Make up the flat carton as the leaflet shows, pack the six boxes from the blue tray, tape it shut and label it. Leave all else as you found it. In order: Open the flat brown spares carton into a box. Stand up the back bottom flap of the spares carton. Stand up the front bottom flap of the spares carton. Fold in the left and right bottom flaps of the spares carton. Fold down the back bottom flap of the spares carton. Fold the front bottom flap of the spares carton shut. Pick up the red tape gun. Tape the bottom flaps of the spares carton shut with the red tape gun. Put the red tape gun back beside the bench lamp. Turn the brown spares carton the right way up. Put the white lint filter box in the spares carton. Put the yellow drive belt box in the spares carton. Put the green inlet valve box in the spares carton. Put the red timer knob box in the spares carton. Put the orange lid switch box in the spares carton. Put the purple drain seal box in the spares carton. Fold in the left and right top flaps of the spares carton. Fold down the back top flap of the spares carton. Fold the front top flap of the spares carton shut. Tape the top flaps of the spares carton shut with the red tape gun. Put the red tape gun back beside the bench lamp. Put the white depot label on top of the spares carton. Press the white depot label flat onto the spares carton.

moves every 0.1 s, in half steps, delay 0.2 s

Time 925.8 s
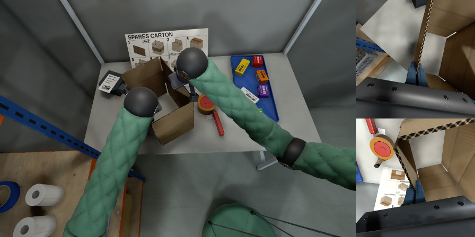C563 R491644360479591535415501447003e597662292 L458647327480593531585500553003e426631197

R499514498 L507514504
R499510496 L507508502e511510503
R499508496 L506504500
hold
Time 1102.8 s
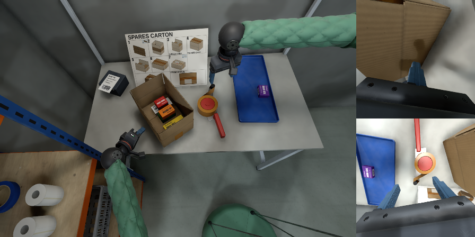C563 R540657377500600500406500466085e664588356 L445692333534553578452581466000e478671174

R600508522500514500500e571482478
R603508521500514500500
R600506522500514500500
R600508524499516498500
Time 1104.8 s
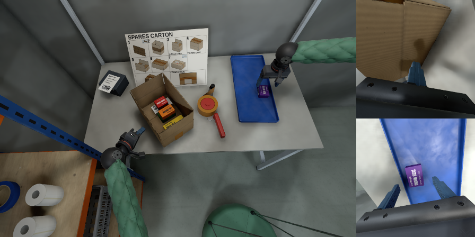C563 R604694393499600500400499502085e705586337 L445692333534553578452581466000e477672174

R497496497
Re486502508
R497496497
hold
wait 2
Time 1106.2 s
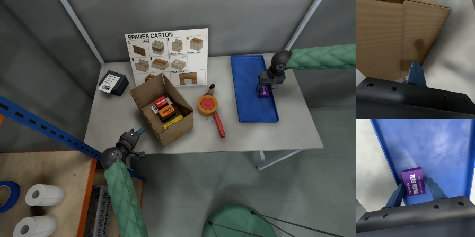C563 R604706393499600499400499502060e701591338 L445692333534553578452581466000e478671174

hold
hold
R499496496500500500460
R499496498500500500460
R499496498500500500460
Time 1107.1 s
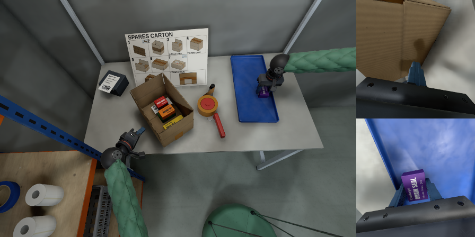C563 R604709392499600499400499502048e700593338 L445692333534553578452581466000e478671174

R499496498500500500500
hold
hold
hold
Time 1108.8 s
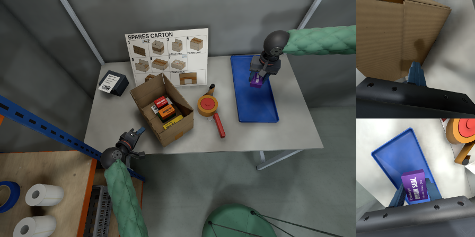C563 R579672383499600500404499528048e697585343 L445692333534553578452581466000e477671174

R408466459500522500500e423524530
R410466461500522500500
R410462459500522500500
R410464459500522500500
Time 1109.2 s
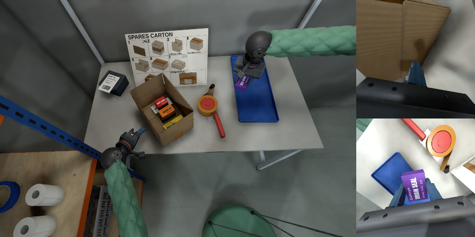C563 R559665374499600500410499544048e683590348 L445692333534553578452581466000e478672174

R409464463502522499500e411518523
R407464466502522499500
R410466467500522500500
R411470465501522502500
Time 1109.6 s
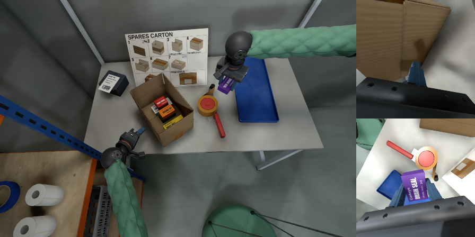C563 R539658367500600500419499558048e667594353 L445692333534553578452581466000e478671174

R406470462501522502500e402514513
R406478460500518500500
R406488460500514500500
R406494462500512500500
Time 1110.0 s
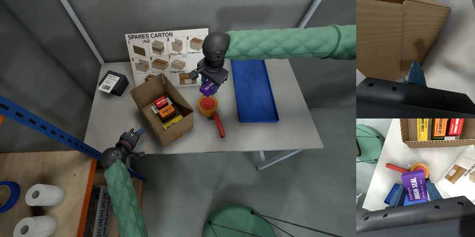C563 R519652359499600500429499571048e648598356 L445692333534553578452581466000e478671174

R400494463501512502500e391516495
R404496462502512501500
R412498460502512499500
R423504463500512500500e411514486
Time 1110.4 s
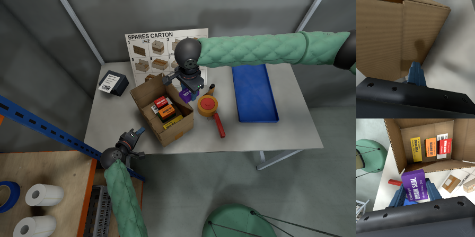C563 R498651351499600500437499577048e627601356 L445692333534553578452581466000e478671174

R438512472501510502500
R466520483
R492528494
R502550499
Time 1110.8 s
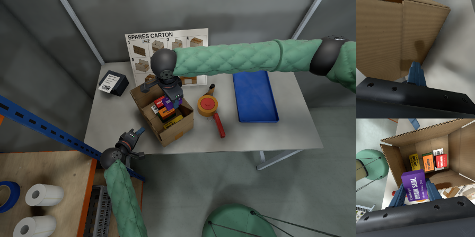C563 R482654344500600500443499582048e609604353 L445692333534552578452581466000e478672174

R502570499e491526484
R502578499
R504578501
R504580501
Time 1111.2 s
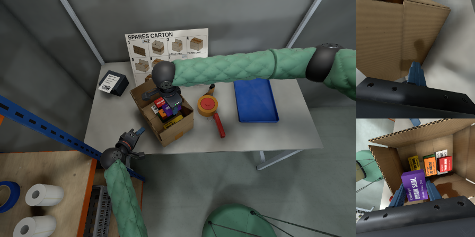C563 R481666344499600500443499582048e608609350 L445692333534552578452581466000e478672174

R504576501e491528482
R506578498
R504574499
R501566498
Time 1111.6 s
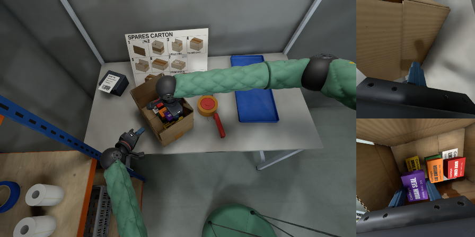C563 R481684344499600500443499582048e608616346 L445692333534552578452581466000e478672174

R501556498e481518483
R501542498
R502524501
R504512499
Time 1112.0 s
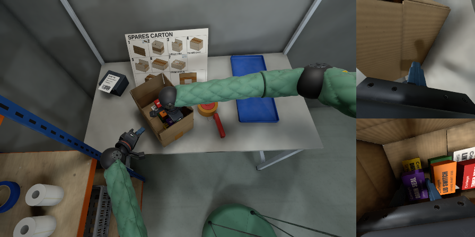C563 R481699344500600501443499582048e607621342 L445692333534552578452581466000e478671174

hold
hold
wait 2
R504496501
hold
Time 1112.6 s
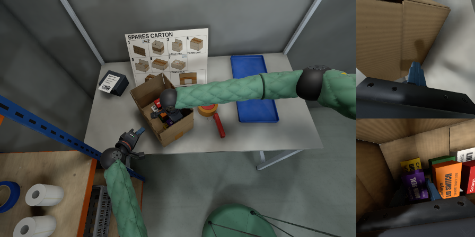C563 R481702344499600501443499582048e606622341 L445692333534552578452581466000e478671174

R504498501
hold
hold
hold
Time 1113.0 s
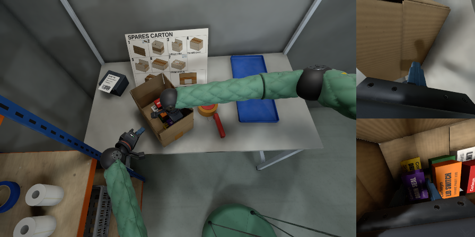C563 R482702344499600501443499582048e607622341 L445692333534552578452581466000e478671174

R502496499500500500515
R502496499500500500509
hold
hold
hold
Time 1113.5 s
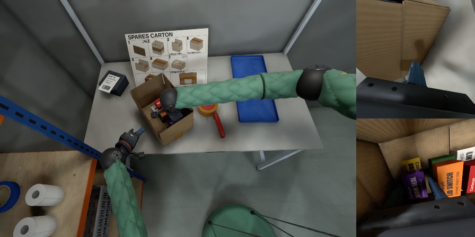C563 R482702345499600501443499582063e607622341 L445692333534552578452581466000e478671174

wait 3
R504482499 L500486500495498505500
R504464499 L498472501491498511500
R504440499 L496456501484498517500
R502422499e495472520 L495448504479496522500
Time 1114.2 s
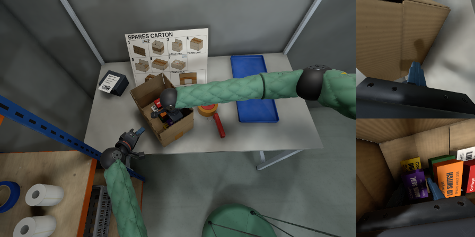C563 R482701344499600501443499582057e607622342 L445691333532554578451580465000e477671174

R502418499 L495444505480498524500
R502418499 L493446506480504524500
R503418497e492470517 L496452507484512523500
R503414497 L496456509486518523500
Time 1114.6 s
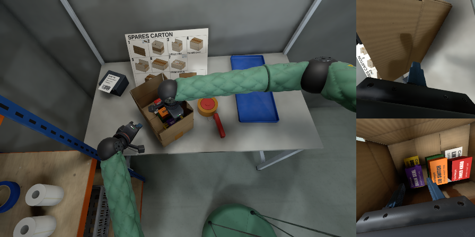C563 R482686345499600501443499582057e608617346 L443681334522568570441566454000e470668176

R503414497 L496460507488522524500
R505418495 L498460507488524522500
R508436492504490499500e492470515 L498462507488522522500
R511452489510482497500 L496462509488522522500
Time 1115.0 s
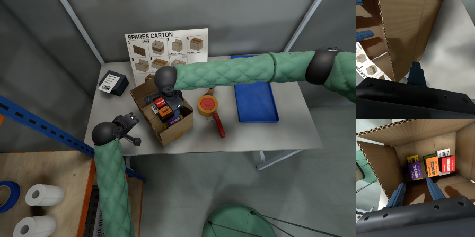C563 R482668344499600501443499582057e609610350 L441672336516579560425549456000e458661183

R517470485512476497500 L497464511488522522500
R517480485512474497500 L495464512487522520500
R510490491508484498500 L500478506491514513500
R505496496502494499500 L502490501
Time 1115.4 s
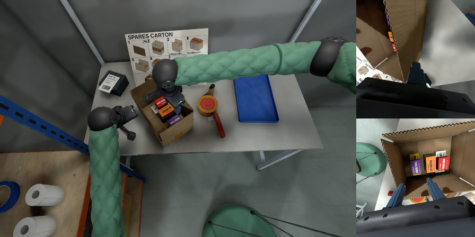C563 R484658342500600506434495575057e610604353 L440665338511586549411531466000e448654190

hold
R504496499
hold
hold
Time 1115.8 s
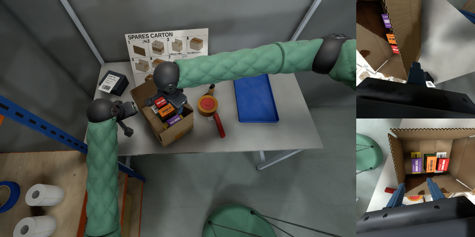C563 R485657341500600510428493569057e610603353 L440662339509589545408525470000e445651193

L504498501
L506496500
L506496500
hold
hold
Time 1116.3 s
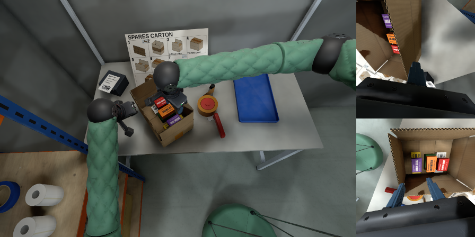C563 R485657341500600510428493569057e610603353 L440662339510589545408525470000e445651193

hold
R508494492506488498460 L504488505496512507540
R514490484512476499460 L506480513491524513540
R517488481514470498460 L506476521489528513540
R519492480514470498460e500480508 L508482523489530511540
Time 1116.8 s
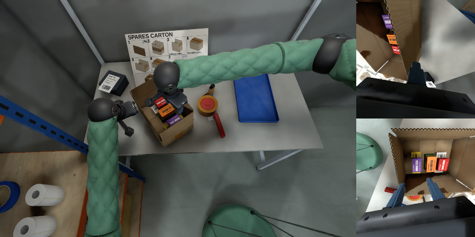C563 R485657340500599511426493567057e610603354 L440662339509589544406523473000e444650194

R517496481514472498480 L508484523489530511540
R517496481513472496500 L509486524489530511540
R517498481513472496500 L511488524491530513534
R517498481514472498500 L510486522489530513500
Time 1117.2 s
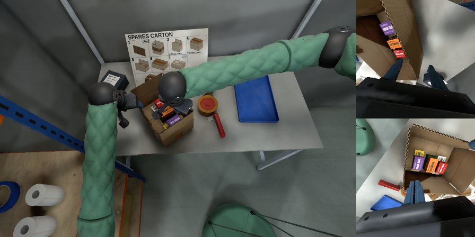C563 R489655336498598522413488547000e612599356 L441658344509594534401512493076e439642204

R517500479514472498500 L511486524489530511500
R517498479513470496500 L509486526489530511500
R517498479513470496500e500482508 L509488524489530511500
R517496479514472498500 L508488523491530511500
